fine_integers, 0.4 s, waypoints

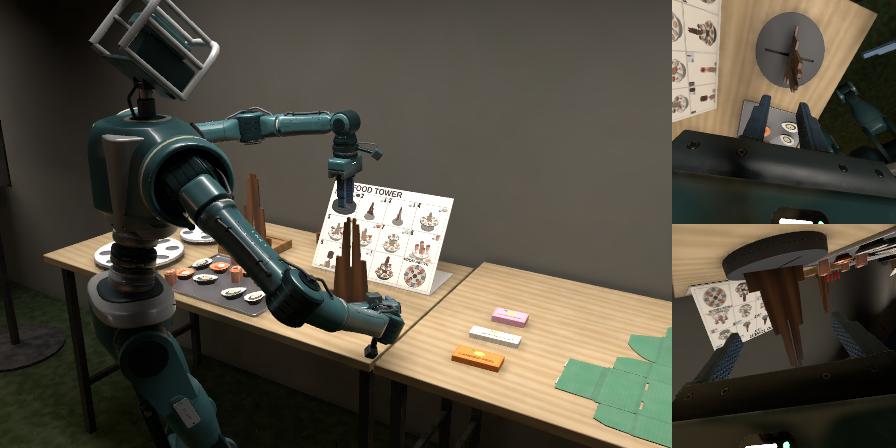R 472 -201 864, 30 94 -19, -95 30 0, 110. L 523 -12 1070, 1 -1 -100, -83 -56 0, 33. Base. Camera -264 -1389 1543, 46 83 -32, 88 -48 0
47162,-20127,86424,-10945,14962,9035,11000,52336,-1231,107047,27744,-14729,164,3285,0,0,0

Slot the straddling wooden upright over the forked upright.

47181,-20099,86474,-10953,14964,9026,11000,50430,14456,107445,27325,-14926,800,3285,5,12,-2
